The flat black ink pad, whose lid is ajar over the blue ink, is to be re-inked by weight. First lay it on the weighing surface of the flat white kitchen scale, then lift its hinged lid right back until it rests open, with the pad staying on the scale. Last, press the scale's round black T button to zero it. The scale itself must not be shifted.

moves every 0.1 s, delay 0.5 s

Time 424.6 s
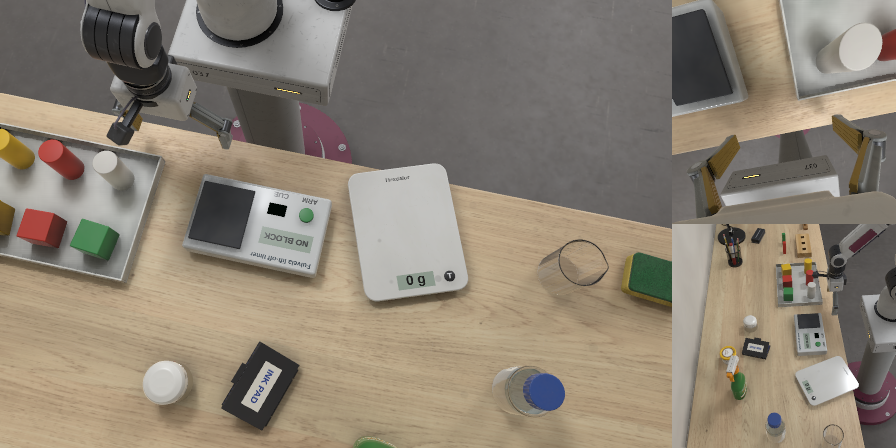C574 R436714350500600500403500523144

hold
R500497500
R500493499500499500500
R500489498499498500500
R501486496
R502483494499497499500
R502482492498496499500
R502482490498495499500
R503483488498494500500
R503484486497494500500
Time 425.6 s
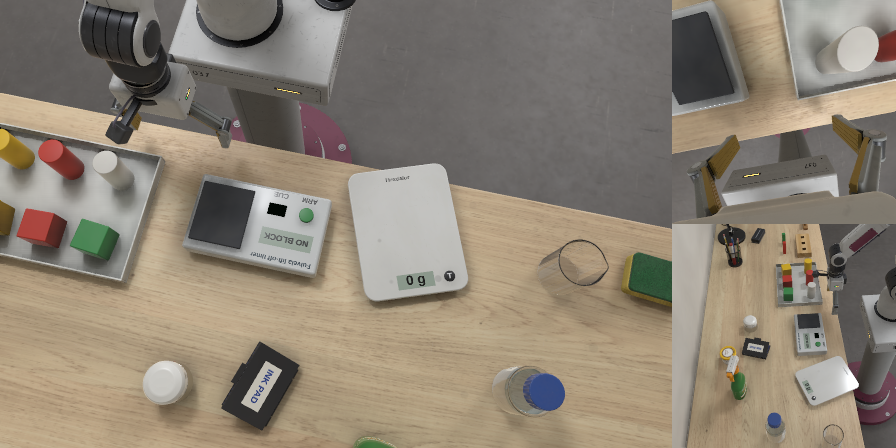C574 R436712350500600500402500522144

R504486485497493499500
R504487482496492499500
R506489479496490498500
R508489473495488498500
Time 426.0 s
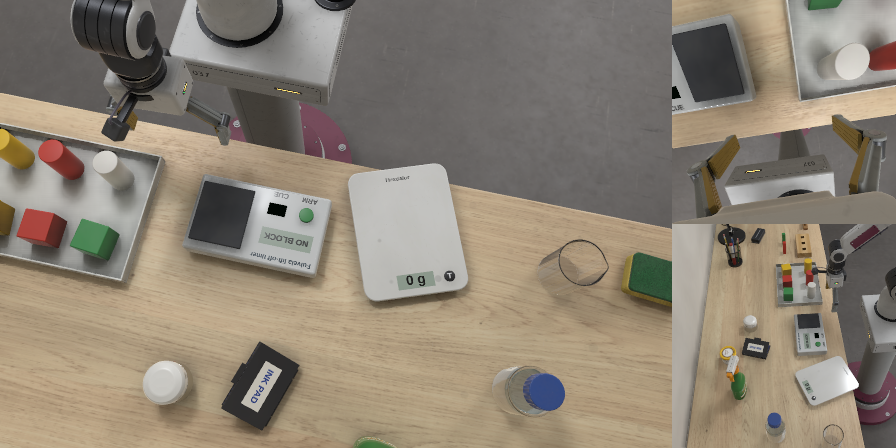C574 R437707348501600498402501518144

R510490468494487498500
R512491461493485498500
R514492457492483498500
R515492452491481498500
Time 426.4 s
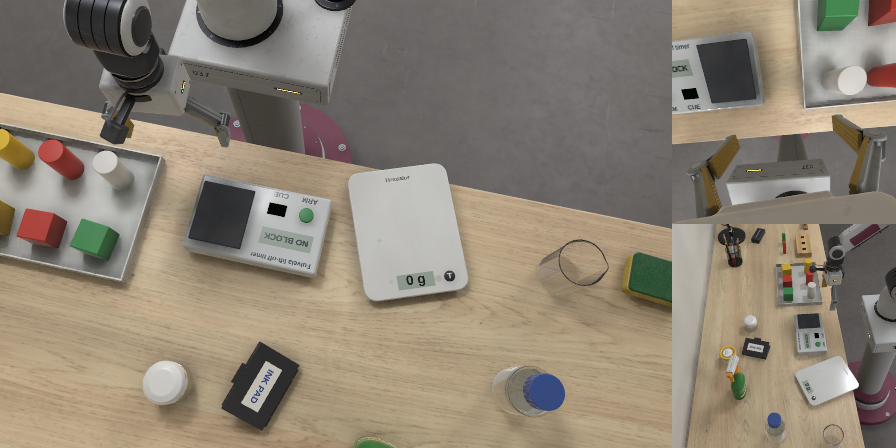C574 R437702344502600495401502511144

R516492448491480498500
R516492445490479497500
R515494444490479497500
R515495444490479497500
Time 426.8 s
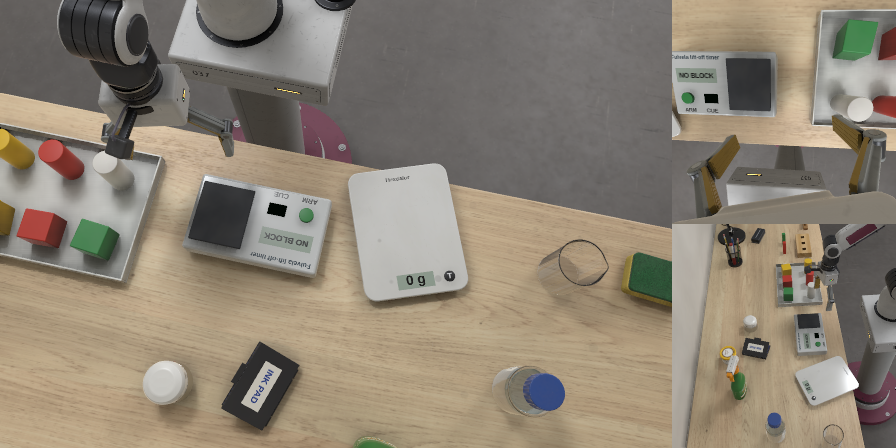C574 R440699334505599490400504498144

R514496445490479497500
R515498447490480497500
R515499449491481497500
R515501451491483498500
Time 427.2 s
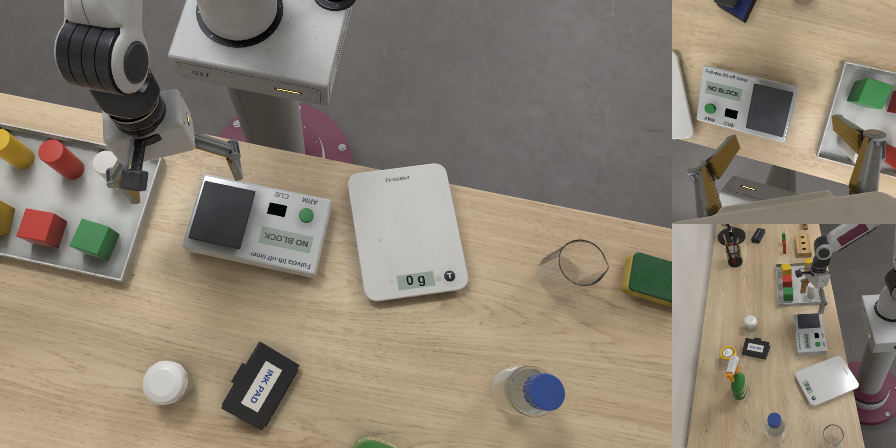C574 R445697319509598482403505476144

R514502453492484498496
R513504455492485498500
R511505456492485498495
R510506457493486498500
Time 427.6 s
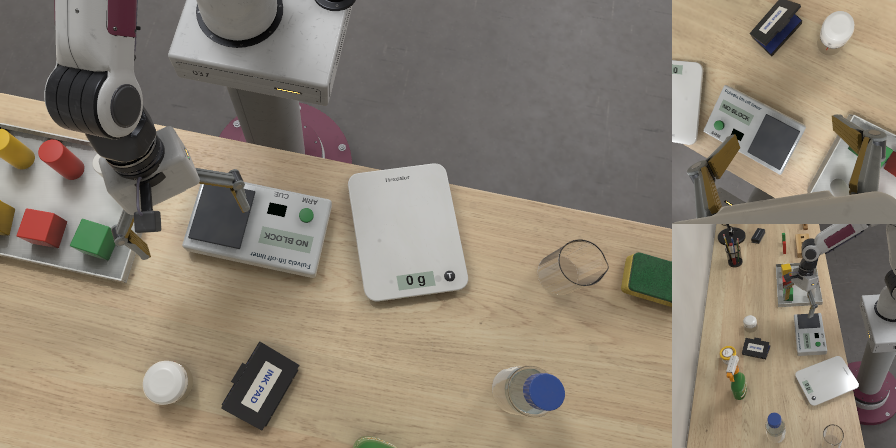C574 R449695302517596476411504455144

R509507457493486498500
R509508459493487498500
R509508461493487498497
R510508464494488498500
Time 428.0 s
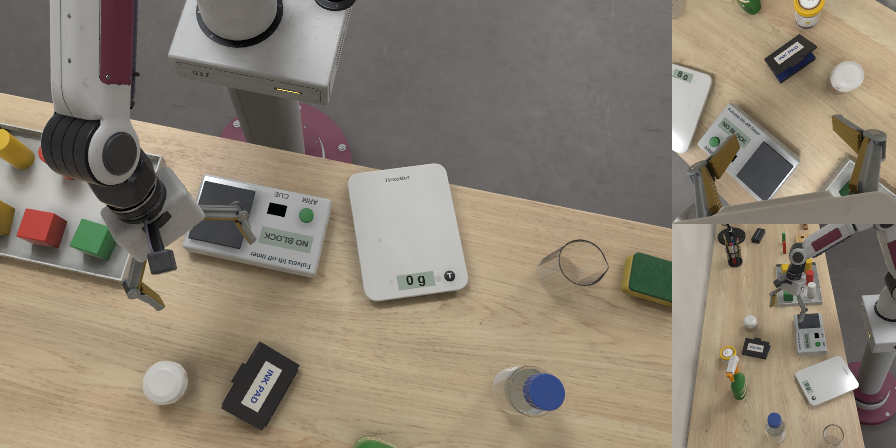C574 R453696287524593472421502439144

R510508466495489498500
R510509468495491498500
R509509470495491499500
R508508473495492499500
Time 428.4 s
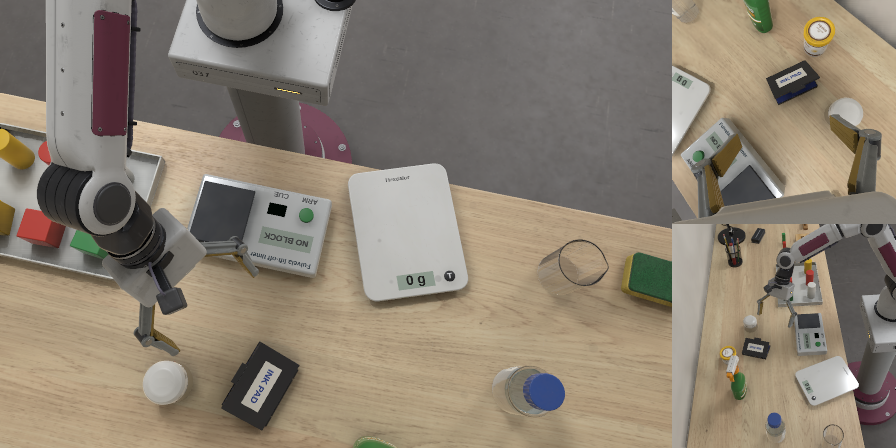C574 R456698274530591470431498427139

R507508475496493499497
R505506481497494499500
hold
R502502495
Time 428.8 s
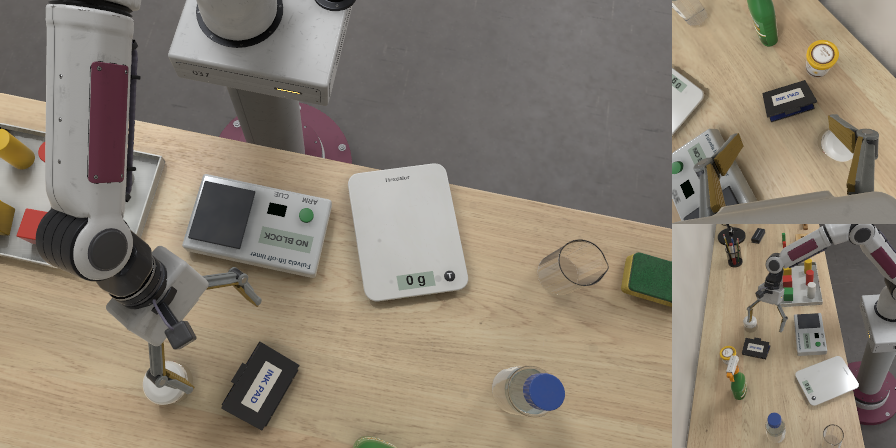C574 R459700263535588469441496419136

hold
hold
R500500500
hold
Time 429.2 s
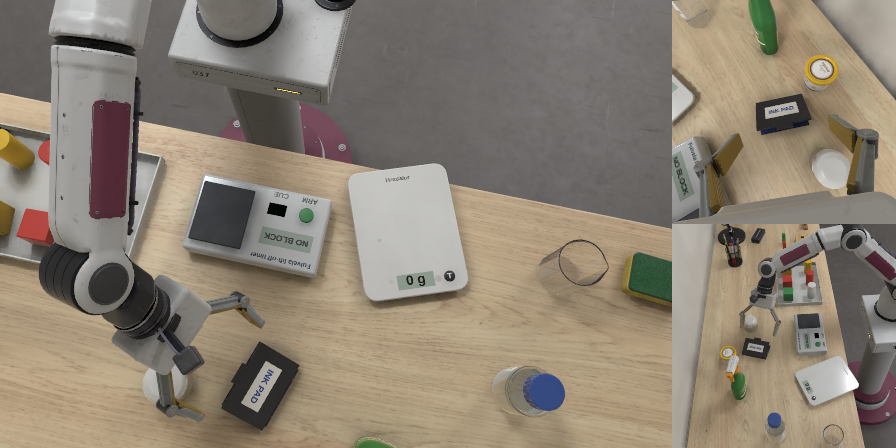C574 R461703255539587469448493415136

hold
R501502499
R502505498501500499497
R504508497
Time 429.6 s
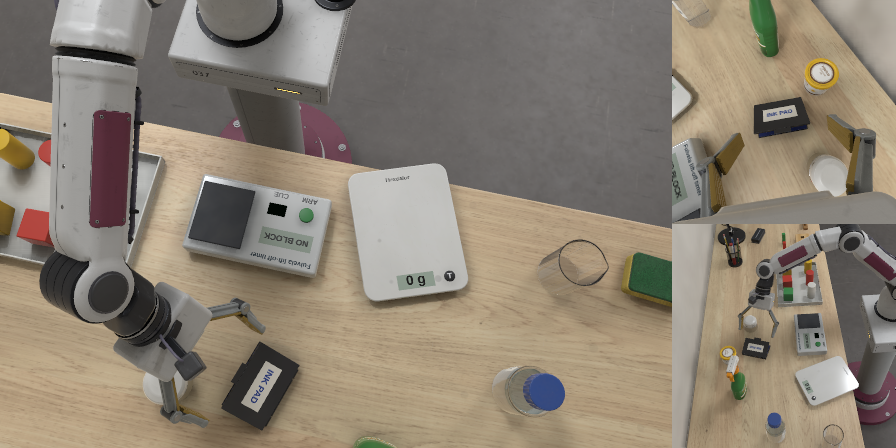C574 R461703253540586469449492414133

R505511497502500499496
R507512496502500499500
R507514496502500499500
R508515496502500499497
R509516496502500499495
R509516495502500499500
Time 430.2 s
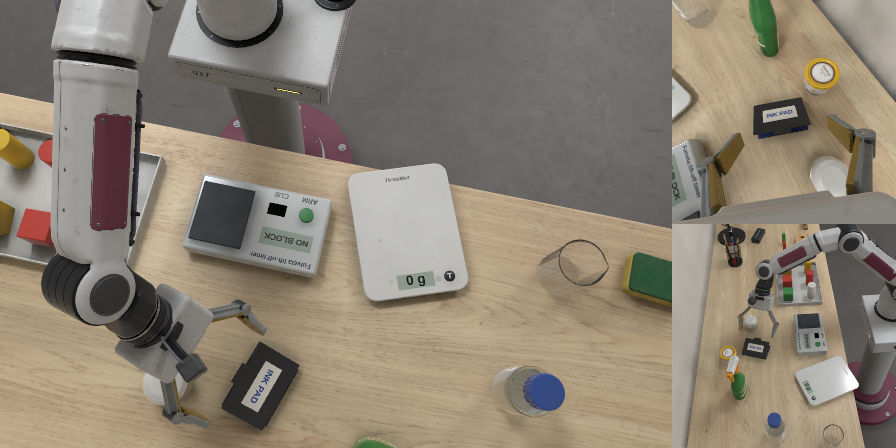C574 R462705253540586469449493414133

R509516495502500499500
R508515495502500499500
R508515495502500499497
R507514496
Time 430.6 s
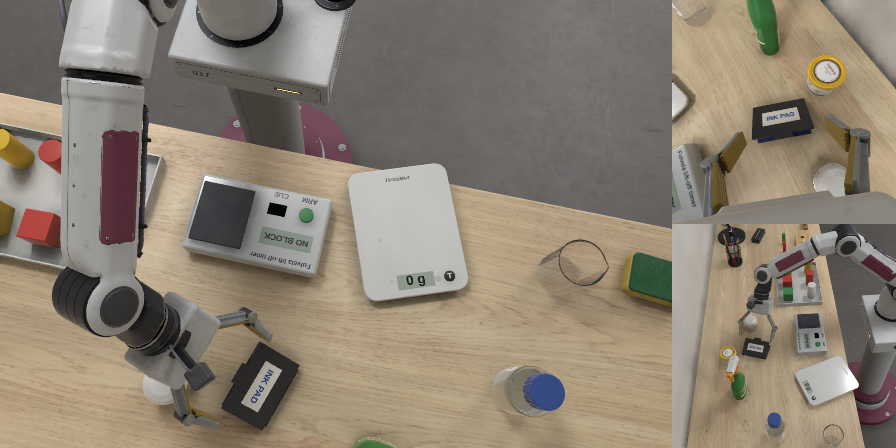C574 R464709252541587471449495414126

R507513496501500499500
R506512497501500499500
R505510497
R503507498
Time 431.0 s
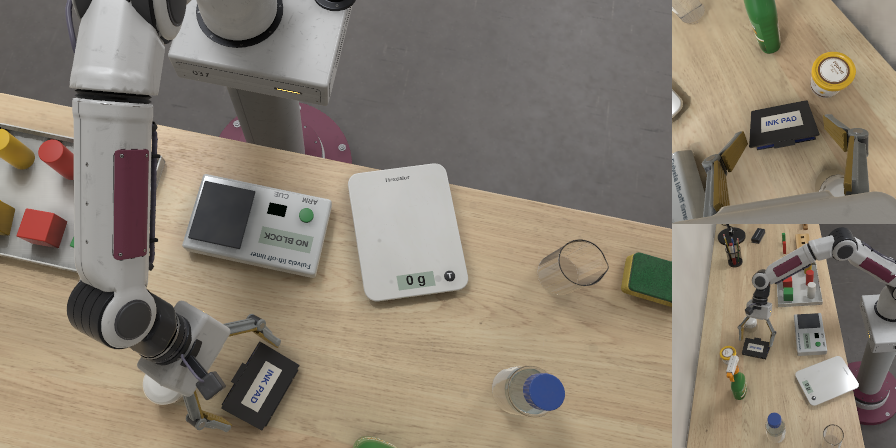C574 R467713250542587473449498414124

R502504499
hold
hold
hold
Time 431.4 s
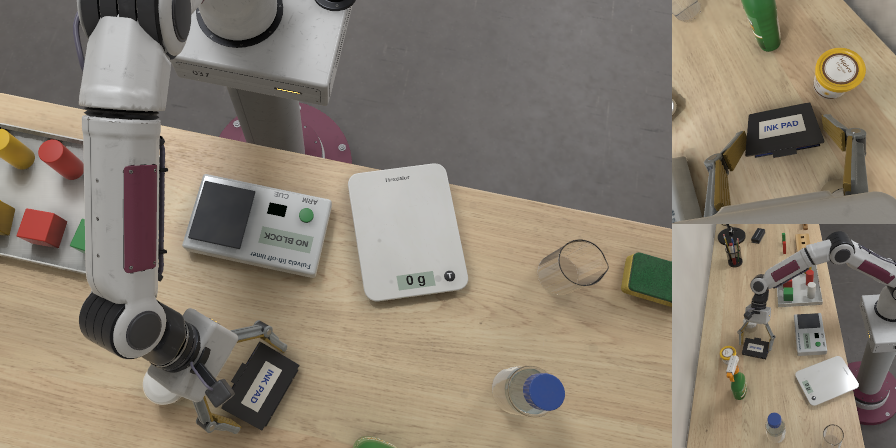C574 R469718249543587475449500414121

R501502500
R502503500500500500495
R503505500
R504505500
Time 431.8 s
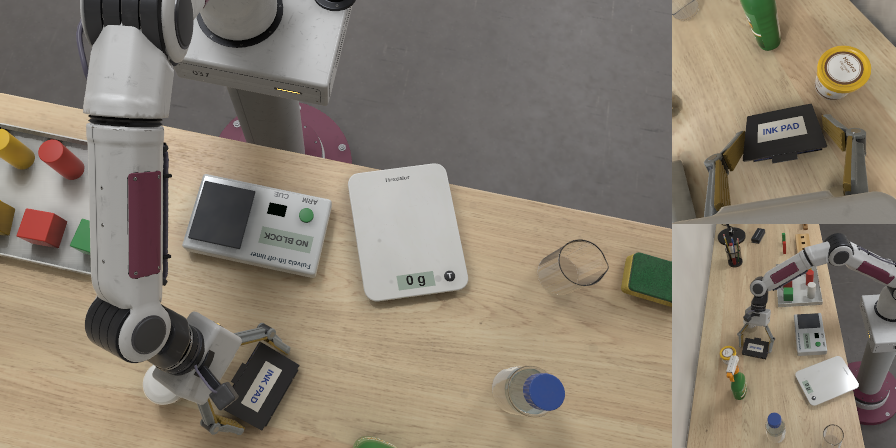C574 R470719248543587475449500414121

R503504500
hold
hold
R500500500500500500487
hold
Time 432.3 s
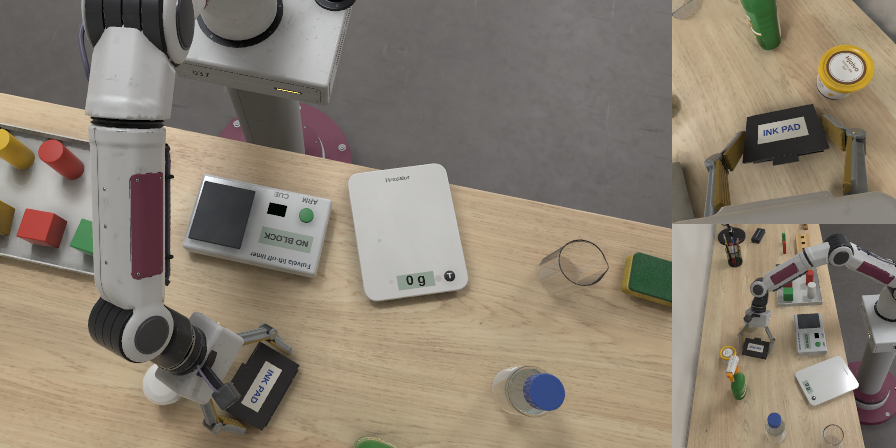C574 R470720248543587475449500414119

hold
hold
R500500500500500500492
hold
